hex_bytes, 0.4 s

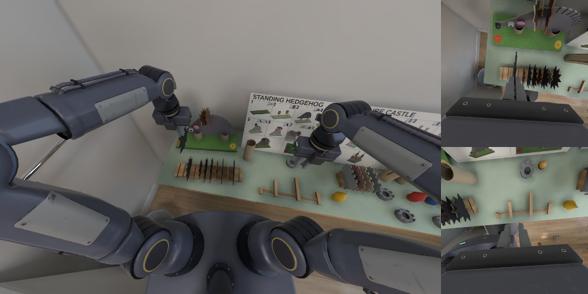R 282 456 250, 0 100 0, 98 0 -19, 16. L -153 428 375, 3 99 14, 100 -2 -9, 2. Base. Head 0 54. Camera 682, 0 81 58, 100 0 0

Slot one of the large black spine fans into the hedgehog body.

800800800800800800D9EBB79A74EC7A67F47F4FFF800800800800800
